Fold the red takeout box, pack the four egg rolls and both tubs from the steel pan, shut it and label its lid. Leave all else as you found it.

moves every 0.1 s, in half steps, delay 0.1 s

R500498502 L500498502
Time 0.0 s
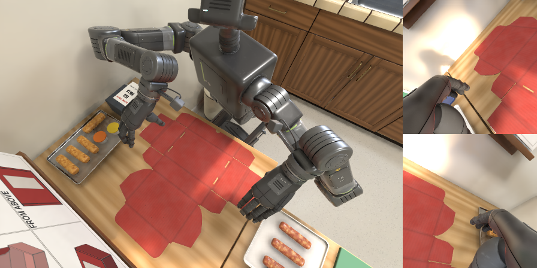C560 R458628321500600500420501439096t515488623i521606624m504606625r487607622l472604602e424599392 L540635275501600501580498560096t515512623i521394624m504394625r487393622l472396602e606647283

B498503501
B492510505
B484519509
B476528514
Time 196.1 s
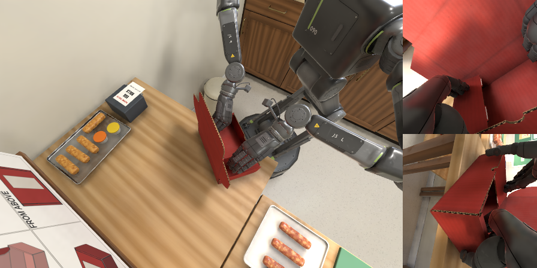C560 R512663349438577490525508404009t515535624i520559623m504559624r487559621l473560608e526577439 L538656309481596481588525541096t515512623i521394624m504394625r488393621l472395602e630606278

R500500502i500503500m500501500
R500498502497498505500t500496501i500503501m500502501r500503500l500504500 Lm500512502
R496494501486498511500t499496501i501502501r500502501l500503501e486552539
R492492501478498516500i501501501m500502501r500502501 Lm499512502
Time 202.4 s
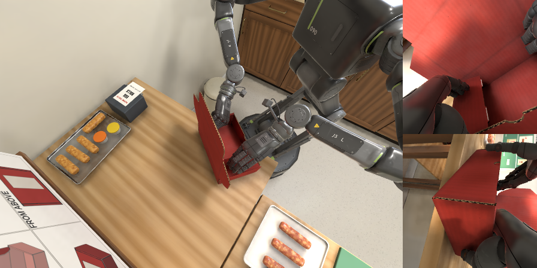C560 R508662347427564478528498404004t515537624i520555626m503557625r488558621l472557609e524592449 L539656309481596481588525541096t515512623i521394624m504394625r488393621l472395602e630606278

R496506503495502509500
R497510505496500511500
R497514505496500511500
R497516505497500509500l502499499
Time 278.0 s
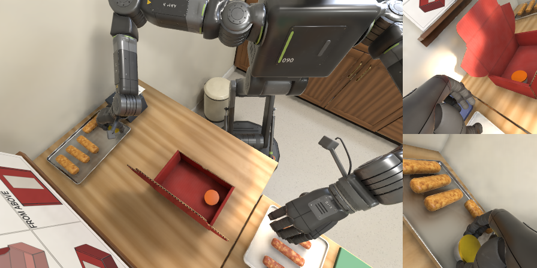C560 R412663346491599506403490523038t515518624i523569625m506571626r490540562l479539557e448578406 L551627261486599493590516540032t515477624i521430625m504429625r488429622l472427610e650596307

R504474499r500500497l500500498
R504452499i500495499r500501497l500500498e504498522
R502424500
R504406499r500501498l500501498
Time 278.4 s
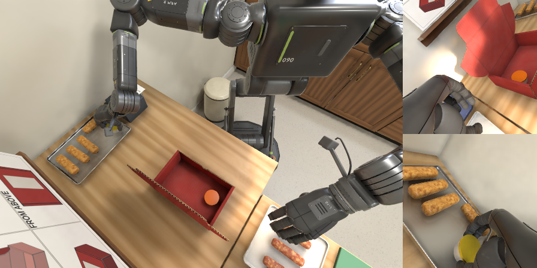C560 R412656346491599505403490523038t515517624i524569625m506571626r490540559l479540554e448578408 L551627261486599493590516540032t515477624i521430625m504429625r488429622l472427610e650596307

R521402490500494498500 L502500502
R540408473500486498500t500513498i499494499m500493498r500501498l500501498
R568438450500476498500t501515498m500492498
R592472431498468498500t501516497i499493498m499491497l500501499
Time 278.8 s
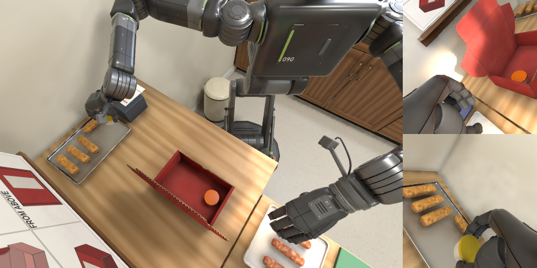C560 R418637342491599504402490516038t515517624i524569625m507571626r490541557l478541552e450576414 L551627261486599493590516540032t515477624i521430625m504429625r488429622l472427610e650596308

R602492423497464496500r499501499
R602496423497464496500
R597498428498466498500t500512498i499496499m500494498r500502499
R594500431496466501500
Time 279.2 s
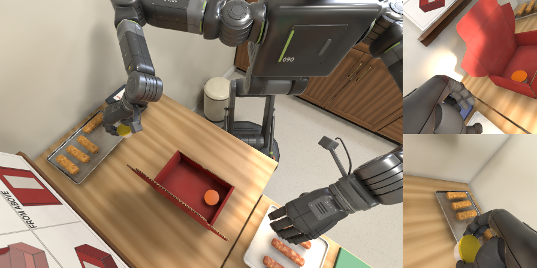C560 R438635326492600500401492491037t515518624i524568625m506571625r490542556l478542551e448578406 L551627261486599493590516540032t515477624i521430625m504429625r488429622l472427610e650596308

R590504436496466503500r500501500
R589510438497466505500
R589510440497466505500
R585504441497466505500
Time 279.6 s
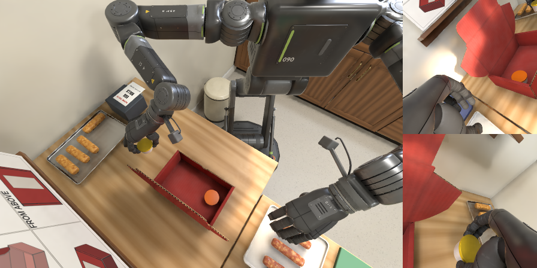C560 R459638310490599496407489464038t515517624i524569625m506571625r490543556l478542551e446584388 L551627261486599493590516540032t515477624i521430625m504429625r488429622l472427610e650596308

R583502439495466507500
R583504439495468507500
R585506439495468507500
R585504439497466507500
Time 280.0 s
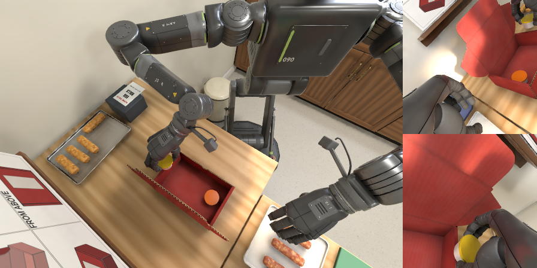C560 R474639298487599491418484446038t515517624i524569625m506571625r490543556l478542551e448589377 L551627261486599493590516540032t515477624i521430625m504429625r488429622l472427610e650596307

R585504441497466507500
R585502441495468507500e526520428
R583502443495468507500
R578502446495468507500
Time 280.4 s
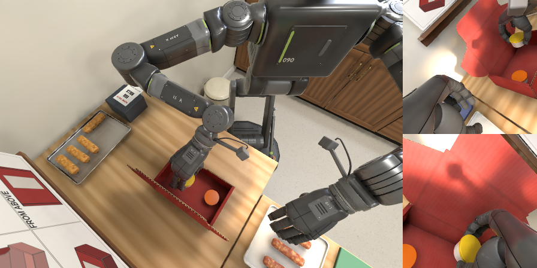C560 R492640285484598485434479428038t515517624i524569625m506571625r490543556l478542551e453595361 L551627261486599494590516540032t515477624i521430625m504429625r488429622l472427610e649596307

R549502467496480503500
Rt500513498i499494500m500493498
Rt500512498i500495499
hold
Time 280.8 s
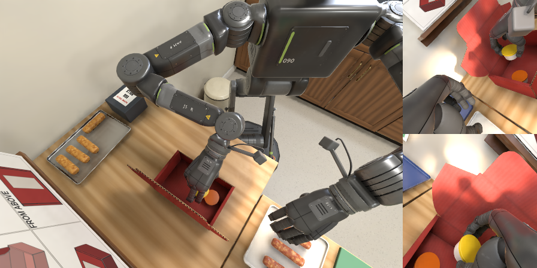C560 R500641279485597482444476421038t515517624i524569625m506571625r490543556l478542551e457598353 L551627261486599494590516540032t515477624i521430625m504429625r488429622l472427610e649596307

hold
Ri499496499
hold
R503496504
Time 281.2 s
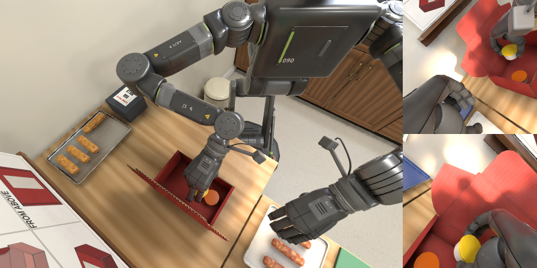C560 R500641279485597482444476421038t515517624i524569625m506571625r490543556l478542551e457598353 L551627261486599494590516540032t515477624i521430625m504429625r488429622l472427610e649596307

hold
hold
hold
R497528494
R494558487
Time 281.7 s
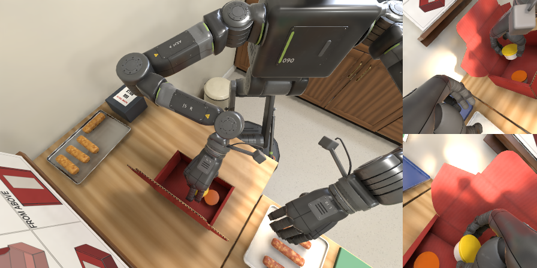C560 R500641279485597482444476421038t515517624i524569625m506571625r490543556l478542551e457598353 L551627261486599494590516540032t515477624i521430625m504429625r488429622l472427610e649596307

R491572485
R491564485t501514498i499494500m500492498
R492558491t501516497i499494499m500491497e506514497
R497548494t501517497i499493499
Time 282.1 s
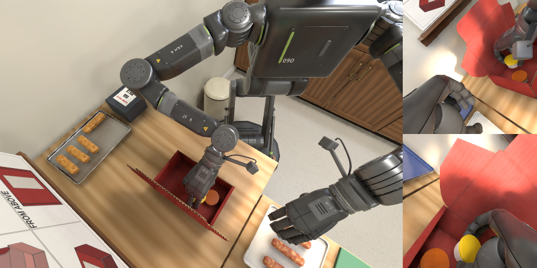C560 R498654276485597482444476421038t515517624i524569625m506571625r490543556l478542551e458603353 L551627261486599494590516540032t515477624i521430625m504429625r488429622l472427610e649596307

R500526498
Rt501512498i499496499m500493498
hold
hold
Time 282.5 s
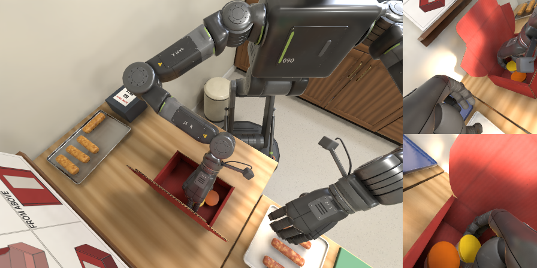C560 R497661275485597482444476421037t515517624i524568626m506571625r490543556l478542551e458605352 L551627261486599494590516540032t515477624i521430625m504429625r488429622l472427610e649596307

hold
R502500500
R502504500
hold
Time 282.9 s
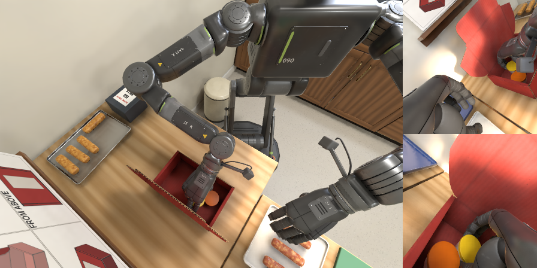C560 R497661274485597482444476421038t515517624i523569625m506570625r490543556l478542551e458605352 L551627261486599494590516540032t515477624i521430625m504429625r488429622l472427610e649596307

R500500502
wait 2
Rt500509499i500497499m500495498
Rt500503500i500499500m500498500
Rt500499500i500501500m500501500
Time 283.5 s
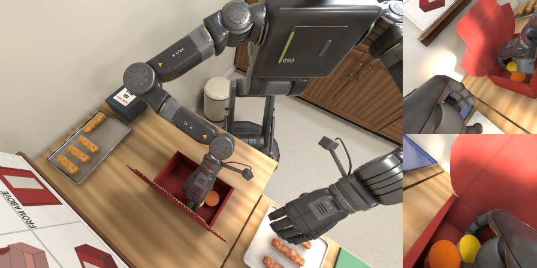C560 R497662274485597482444476421038t515517624i523569625m506571625r490543556l478542551e458605352 L551627261486599494590516540032t515477624i521430625m504429625r488429622l472427610e649596307

Rt500499500m500501500
Rt500498500i500502500m500502500
Rt500498500i500503500m500503500
Rt500495500i500507500m500508500r500499501l500499501
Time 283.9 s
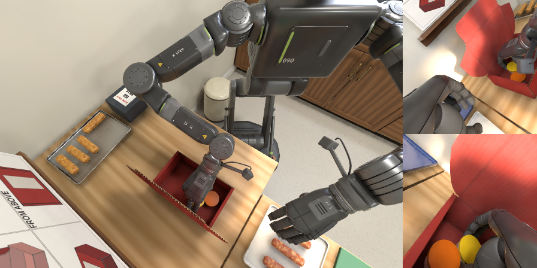C560 R497662275485597482444476421042t515515625i524571626m506572626r490543556l478542551e458605352 L551627261486599494590516540032t515477624i521430625m504429625r488429622l472427610e649596307

Rt500494500i500511500m500512500r500500503l500500503
Rt500496500m500512499r500499504l500499504
Rt501500500m500508499r500497505
Rt500502500r500498506l501498505
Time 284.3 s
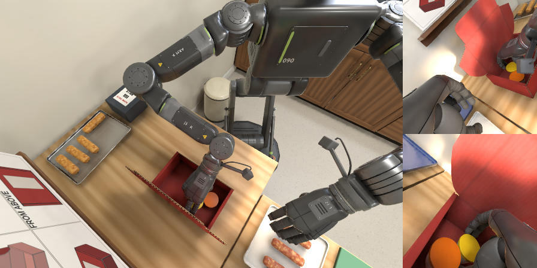C560 R497662275485597482444476421057t515509625i524580626m506583625r490543559l478541554e458605352 L551627261486599494590516540032t515477624i521430625m504429625r488429622l472427610e649596307

Rr500500504l501498503
Rr500501503l501499503
Rm500499500r500500502
Rm500498500l500500501
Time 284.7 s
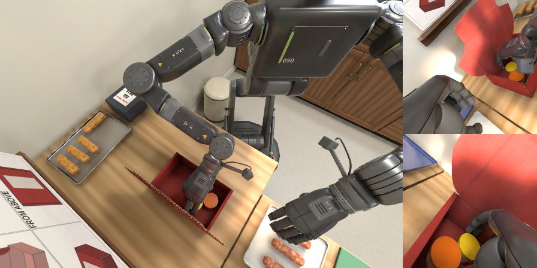C560 R497662275485597482444476421058t515511625i524582626m506587625r490541564l479539558e458605352 L551627261486599494590516540032t515477624i521430625m504429625r488429622l472427610e649596307

R502494502l500500501
R504472501m500497501
R507446503
R507420507m500498500
R507410515502502500500
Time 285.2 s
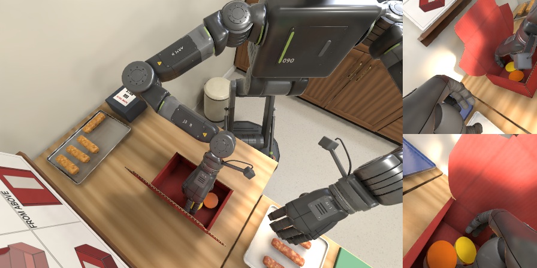C560 R498655275485597482444476421056t515511625i524582626m506583626r490541566l478539560e458602352 L551627261486599494590516540032t515477624i521430625m504429625r488429622l472427610e649596307

R482416536502514498500
R453434557501528496500
R425458572503542493500e469466554
R408478581505550491500
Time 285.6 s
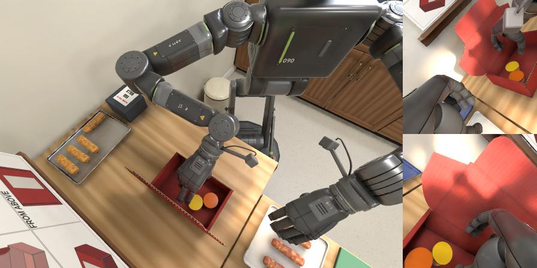C560 R494640281485597484436478427056t515511625i524582626m506582625r490541566l478539560e455597357 L551627261486599494590516540032t515477624i521430625m504429625r488429622l472427610e649596307

R401490584505554491500
R399492584505554491500
R399494584505554491500
R397494583505554491500
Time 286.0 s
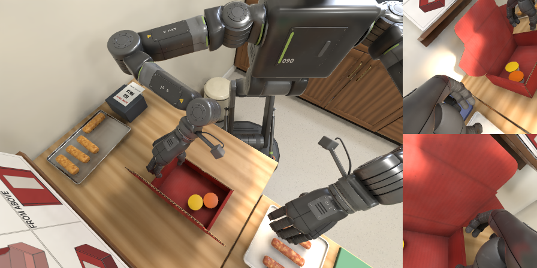C560 R471637301488599492410486459056t515511625i524582626m506582625r490541566l478539560e447590377 L551627261486599494590516540032t515477624i521430625m504429625r488429622l472427610e649596307

R398492581505552491500
R398490581505550491500
R400492578503548493500
R397496575502544498500
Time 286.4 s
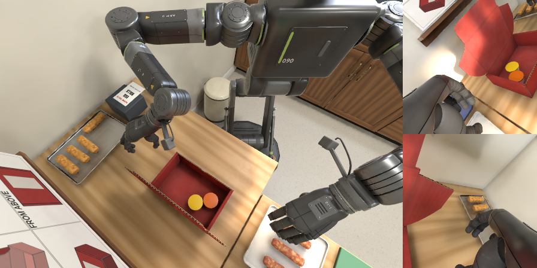C560 R452637316492600498401492491056t515511625i524582626m506582625r490541566l478539560e446585389 L551627261486599494590516540032t515477624i521430625m504429625r488429622l472427610e650596307

R395498571502538500500
R392496567502536502500
R392496565503532504500e507488539
R394500565503530506500e506494535
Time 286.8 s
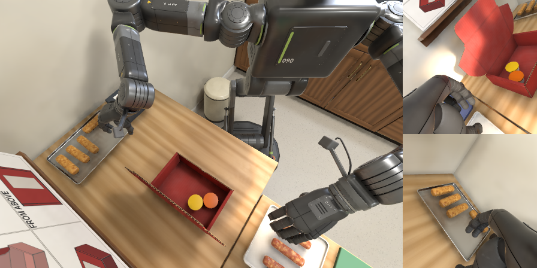C560 R426636333494600502403494523056t515511625i524582626m506582625r490541566l478539560e448578405 L551627261486599493590516540032t515477624i521430625m504429625r488429622l472427610e650596307

R394500565501530506500
R393498563501530506500
R393500563501530506500
R397510562501528506500
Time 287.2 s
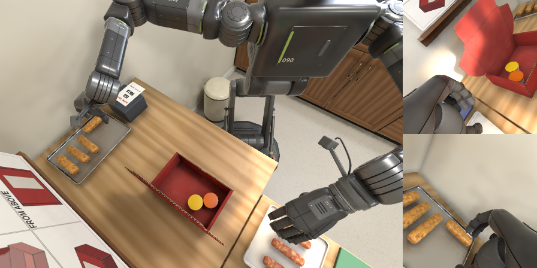C560 R405637345492600504409491541056t515511625i524582626m506582625r490541566l478539560e448577408 L551627261486599493590516540032t515477624i521430625m504429625r488429622l472427610e650596307

R425534547501522504500
R456554528500512502500
R484540511500504502500
hold
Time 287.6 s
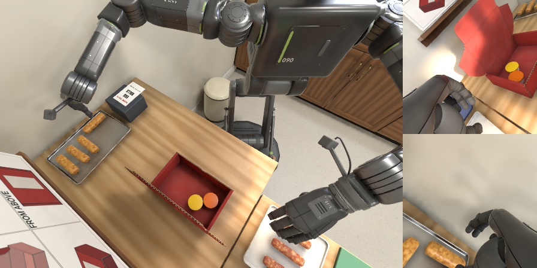C560 R389644355491599506417489555056t515511625i524582626m506582625r490541566l478539560e448578407 L551627261486599493590516540032t515477624i521430625m504429625r488429622l472427610e650596307

R504498499500500502500
hold
R502502500t500502500i500497500m500497500
R504518497t500505500i500495500m500495500
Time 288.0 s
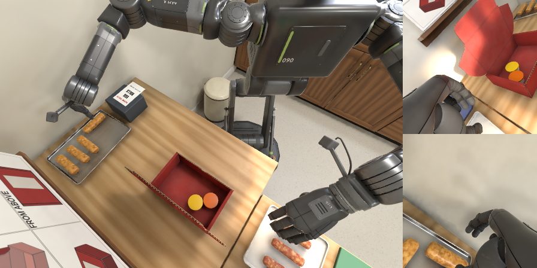C560 R388646355490599507418488556056t515511625i524582626m506582625r490541566l478539560e448578406 L551627261486599493590516540032t515477624i521430625m504429625r488429622l472427610e650596307

R507536495500498500500
R509544494i500499500m500499500
R508540497500498500500t500508499i500496499m500497499r500500498l501500498
R506536497t500501500i500499500m500499500r500499500l501500500
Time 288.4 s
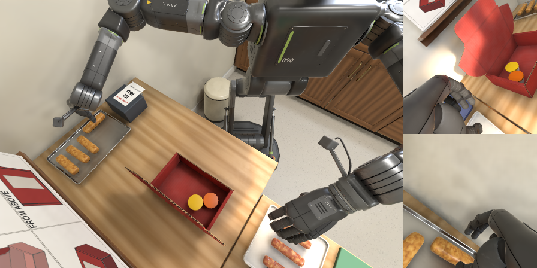C560 R389652354490599507417488555047t515516625i524578626m506578625r490541566l478539560e447579404 L551627261486599493590516540032t515477624i521430625m504429625r488429622l472427610e650596307

R504528497t500499500
R504514499i500502500l500500501
Ri500501500r500500501
R502498502
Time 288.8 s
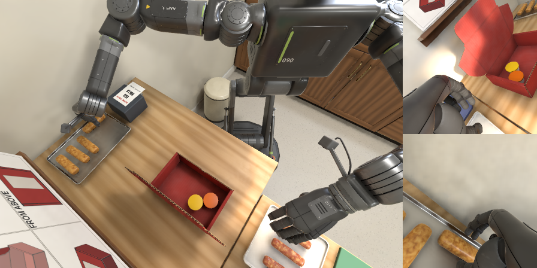C560 R389659354490599507417488554045t515517624i524577625m506577625r490540566l479539559e447580401 L551627261486599493590516540032t515477624i521430625m504429625r488429622l472427610e650596307

hold
R502500502
R502508502
R502516502
R502522502
